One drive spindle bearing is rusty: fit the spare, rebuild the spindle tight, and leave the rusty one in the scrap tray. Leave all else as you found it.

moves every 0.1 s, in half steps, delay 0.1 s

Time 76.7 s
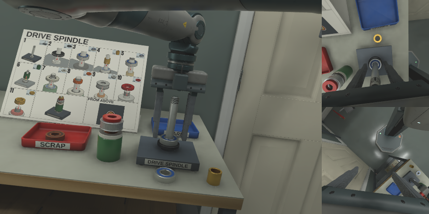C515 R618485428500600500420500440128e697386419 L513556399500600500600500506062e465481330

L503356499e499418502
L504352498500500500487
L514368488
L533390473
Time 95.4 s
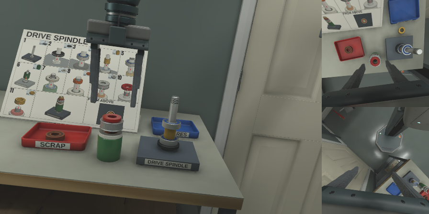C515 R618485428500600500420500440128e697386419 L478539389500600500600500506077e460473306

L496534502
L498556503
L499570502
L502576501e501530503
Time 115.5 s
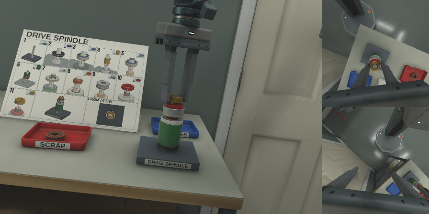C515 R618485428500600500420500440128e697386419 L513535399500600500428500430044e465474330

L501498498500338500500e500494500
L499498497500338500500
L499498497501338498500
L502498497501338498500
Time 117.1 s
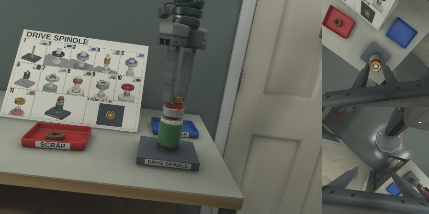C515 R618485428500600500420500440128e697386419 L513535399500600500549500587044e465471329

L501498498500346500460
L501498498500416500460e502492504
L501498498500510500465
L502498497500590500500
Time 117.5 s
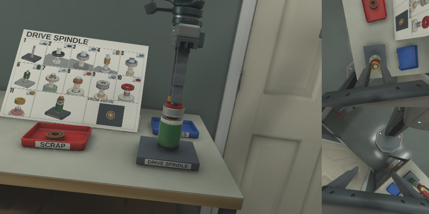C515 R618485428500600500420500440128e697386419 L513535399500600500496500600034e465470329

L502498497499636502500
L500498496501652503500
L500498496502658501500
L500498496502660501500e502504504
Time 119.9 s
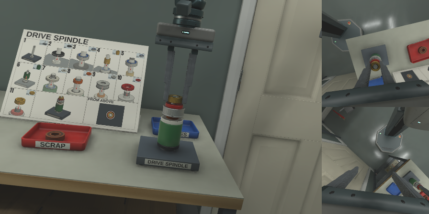C515 R618485428500600500420500440128e697386419 L513535399500600500403500524034e465475330

hold
hold
hold
hold
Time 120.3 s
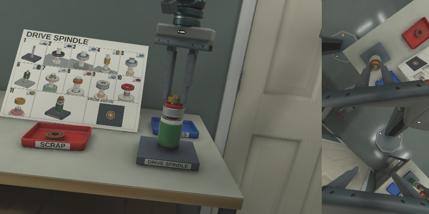C515 R618485428500600500420500440128e697386419 L513535399500600500409500542034e465475330

L501498498501492498514
L501498498501452498510e498494496
L501498498500404500500
L502498497500368500500
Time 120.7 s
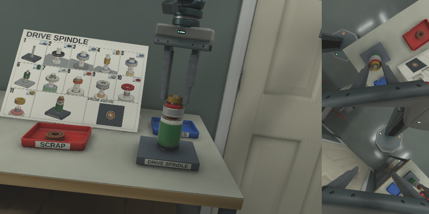C515 R618485428500600500420500440128e697386419 L513535399500600500403500525044e465475330

L504498498500348500500
L502498497500342500500
L501498498500340500500e499498502
L501498498500340500500
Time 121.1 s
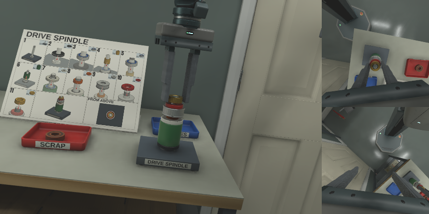C515 R618485428500600500420500440128e697386419 L513535399500600500415500447044e465474330

L503498499500340500500
L503498499500340500500e500494500
L501498498500338500500
L501498498500338500500
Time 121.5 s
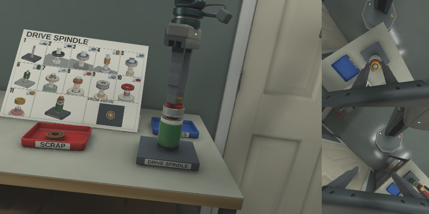C515 R618485428500600500420500440128e697386419 L513535399500600500484500401044e465473330

L499498497500338500500
L499498497502340501500e500496500
L499498497502340501500
L502498497502340501500
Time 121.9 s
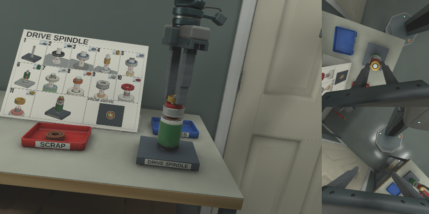C515 R618485428500600500420500440128e697386419 L513535399500600500564500424044e465473330

Re495500504 L502498497501338498500e499496497
L502500497501338498500
L501498498500338500500
L501498498500340500500
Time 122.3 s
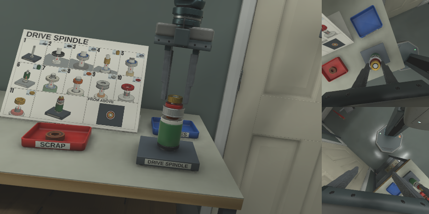C515 R618485428500600500420500440128e697386419 L513535399500600500600500499044e465472329

L501498498500340500500e500494500
L501498498500340500500
L501498498500338500500
L501498498500338500500
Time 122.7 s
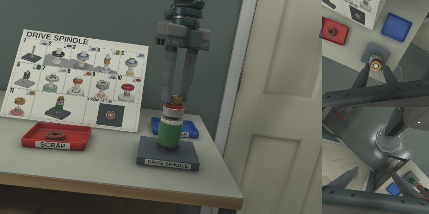C515 R618485428500600500420500440128e697386419 L513535399500600500567500574044e465472329

L501498498500338500500e500492500
L501498498500346500460
L501498498500416500460
L501498498500510500460
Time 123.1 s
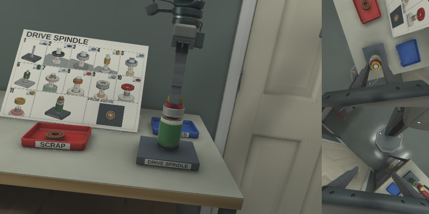C515 R618485428500600500420500440128e697386419 L513535399500600500495500600034e465471329

L502498497500590500490
L502498497500636500490
L502500497500654500490e501504503
L500500496500660500500
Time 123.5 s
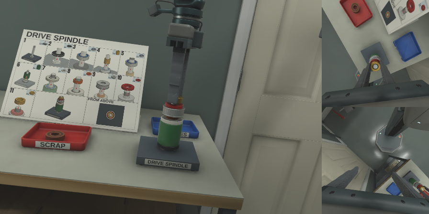C515 R618485428500600500420500440128e697386419 L513535400500600500547500588034e465472329

L501500494500662500500
L500500496502662501500
L500500496502662501500
L500500496500664500500e500502500
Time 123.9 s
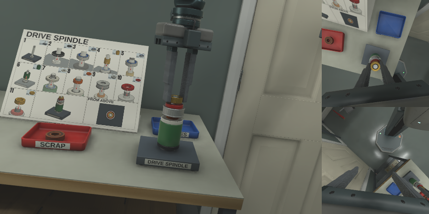C515 R618485428500600500420500440128e697386419 L513535400500600500597500523034e465472329

Re495502504 L500500496500664500500
L499498495500664500500
L499498495499662502500
L499498495499662502500
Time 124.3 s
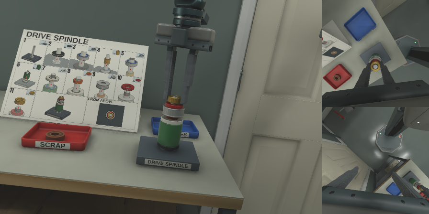C515 R618485428500600500420500440128e697386419 L514535400500600501581500441034e465472329

L499500495499662502500
L499500495499664502500
L499500495500664500500
L499500495500664500500e500506500
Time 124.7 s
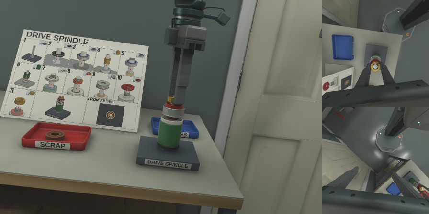C515 R618485428500600500420500440128e697386419 L514535399500600500509500400034e465474330

L499500495502662501500
L498500496502662501500
L498500496502662501500
L498500496502662501500e498502499
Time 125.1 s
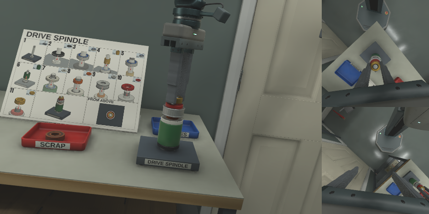C515 R618485428500600500420500440128e697386419 L514535399500600500431500428034e465474330

L499498497502662501500
L499498497502664501500
L499498497502664501500
L499498497500632500500
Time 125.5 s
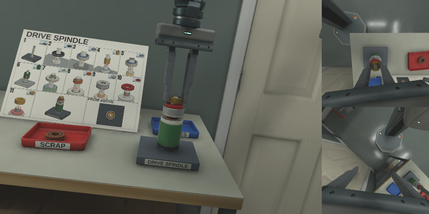C515 R618485428500600500420500440128e697386419 L513535399500600500400500506034e465475330

L499498497500586500500
hold
hold
hold
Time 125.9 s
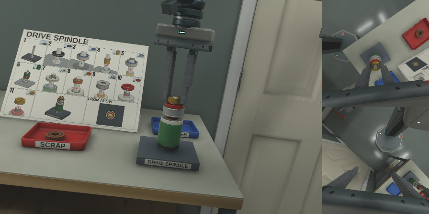C515 R618485428500600500420500440128e697386419 L513535399500600500409500541034e465475330

hold
L501498498500492500514
L502498497500452500510e499492502
L502498497500406500500
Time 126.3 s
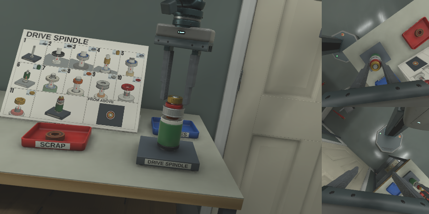C515 R618485428500600500420500440128e697386419 L513535399500600500407500537044e465475330

L501498498500368500500
L501498498500350500500
L501498498500344500500
L501498498500340500500e502494501
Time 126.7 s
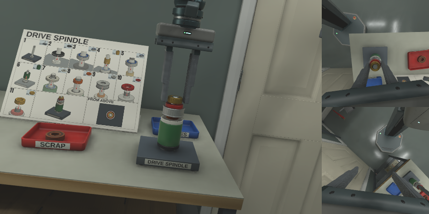C515 R618485428500600500420500440128e697386419 L513535399500600500406500466044e465474330

L501500498500340500500
L503498499502338501500
L503498499502340501500
L503498499502340501500
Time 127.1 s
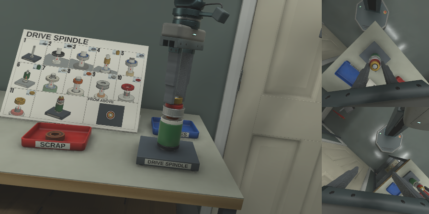C515 R618485428500600500420500440128e697386419 L513535399500600500464500407044e465474330

L501498498501340498500e499496497
L501498498501338498500
L501498498501338498500
L501498498500338500500
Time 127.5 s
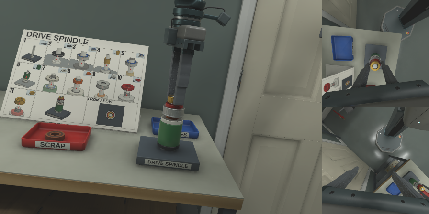C515 R618485428500600500420500440128e697386419 L513535399500600500547500412044e465473329

L501498498500340500500
L501498498500340500500e500496500
L501498498500340500500
L501498498500338500500
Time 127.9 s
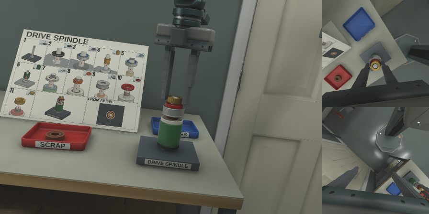C515 R618485428500600500420500440128e697387419 L513535399500600500597500477044e465473330

L501498498500338500500
L501498498500338500500
L501500498500340500500e500492500
L501500498500340500500
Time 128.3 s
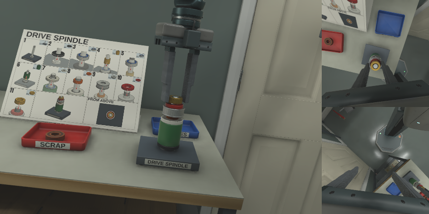C515 R618485428500600500420500440128e697387419 L513535399500600500581500559044e465472329

L501498498500340500500
L501498498500338500500
L502498497500344500460
L499498497500416500460
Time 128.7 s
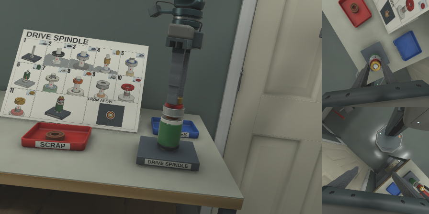C515 R618485428500600500420500440128e697387419 L513535399500600500509500600044e465471329

L501498498500508500460
L500498496499590502490e501498503
L500498496499636502490
L500498496499654502490
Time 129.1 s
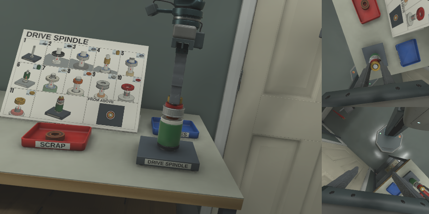C515 R618485428500600500420500440128e697387419 L513535399500600500528500596034e465471329

L500498496500660500500
L500498496500662500500
L500500496500662500500e500502500
L500500496500664500500
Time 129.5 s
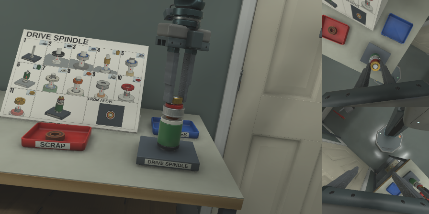C515 R618485428500600500420500440128e697387419 L513535400500600500590500543034e465473329

L500498496500664500500
L500498496500664500500
L500498496500662500500
L499498497500662500500e501504503
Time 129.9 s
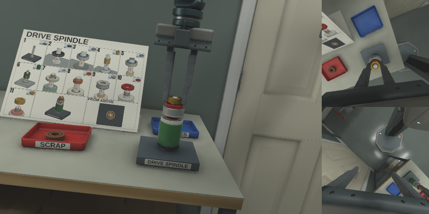C515 R618485428500600500420500440128e697387419 L513535399500600500587500450034e465473329

L499498497500662500500
L499498497500662500500
L499498497502660501500
L499498497502660501500e499504502
